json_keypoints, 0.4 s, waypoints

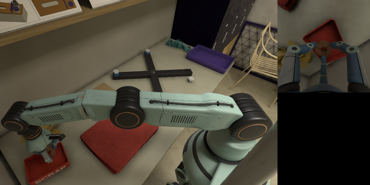R 542 463 85, -1 0 -100, -24 97 0, 42, tips 0 -29 146, 25 16 146, -25 14 145. Base. Camera 65 472 761, 44 -57 -70, -77 -64 4
{"arm": {"points": [542.7, 463.4, 205.1, 549.4, 433.3, 85.0, 534.7, 493.5, 85.1], "thumb": [0.0, -29.1, 145.8], "index": [24.7, 16.0, 145.8], "middle": [-24.9, 13.8, 145.5]}, "base": [0.0, 0.0, 0.000]}

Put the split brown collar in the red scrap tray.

{"arm": {"points": [546.0, 464.5, 192.0, 553.8, 444.2, 71.6, 543.0, 490.1, 72.4], "thumb": [-1.0, -17.1, 141.8], "index": [11.0, 8.6, 140.8], "middle": [-9.9, 5.8, 138.4]}, "base": [-0.1, -0.4, 0.000]}
